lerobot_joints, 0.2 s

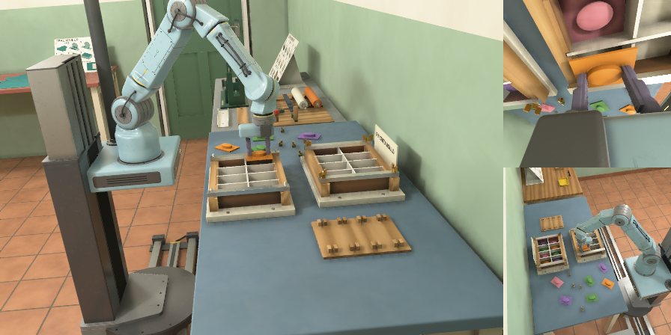R joints 23 34 -8 106 -5 47 43, 494 -240 94, 0 0 -100, -100 0 0, 45. Torso joints 530. Base. Camera 404 -1569 603, 3 92 -39, 100 -6 -7
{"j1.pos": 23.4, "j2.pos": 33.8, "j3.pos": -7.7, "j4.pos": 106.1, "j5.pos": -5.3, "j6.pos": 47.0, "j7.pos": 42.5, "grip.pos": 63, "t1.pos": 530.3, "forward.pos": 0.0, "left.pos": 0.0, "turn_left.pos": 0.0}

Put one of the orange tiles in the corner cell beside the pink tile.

{"j1.pos": 23.4, "j2.pos": 34.2, "j3.pos": -7.7, "j4.pos": 106.3, "j5.pos": -5.0, "j6.pos": 46.2, "j7.pos": 42.6, "grip.pos": 50, "t1.pos": 530.4, "forward.pos": 0.0, "left.pos": 0.0, "turn_left.pos": 0.0}
